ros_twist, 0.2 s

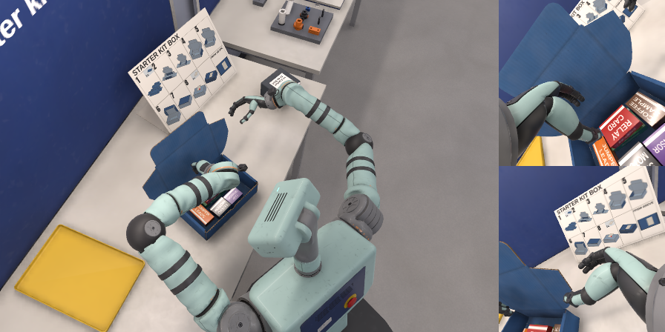R 648 -218 988, -6 93 -35, 97 -3 -24, 50, tips 13 8 105, 18 71 105, 4 71 105. L 542 -2 950, 10 1 -99, -99 -10 -10, 58, tips 13 -4 104, 18 -74 105, 3 -74 105. Base. Camera -58 319 2137, 39 -33 -86, -64 -77 0

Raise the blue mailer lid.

right_twist: {linear: {x: 0.025, y: 0.094, z: 0.038}, angular: {x: -0.31, y: -0.01, z: 0.12}}
right_gripper: {position: 0.050}
right_thumb: {thumb_x: 0.000, thumb_y: 0.000, thumb_z: 0.000}
right_index: {index_x: 0.000, index_y: 0.000, index_z: 0.000}
right_middle: {middle_x: 0.000, middle_y: 0.000, middle_z: 0.000}
left_twist: {linear: {x: 0.035, y: 0.038, z: 0.171}, angular: {x: 0.01, y: -0.17, z: -0.10}}
left_gripper: {position: 0.057}
left_thumb: {thumb_x: 0.000, thumb_y: 0.000, thumb_z: 0.000}
left_index: {index_x: 0.000, index_y: 0.000, index_z: 0.000}
left_middle: {middle_x: 0.000, middle_y: 0.000, middle_z: 0.000}
cmd_vel: {linear: {x: 0.000, y: 0.000}, angular: {z: 0.00}}
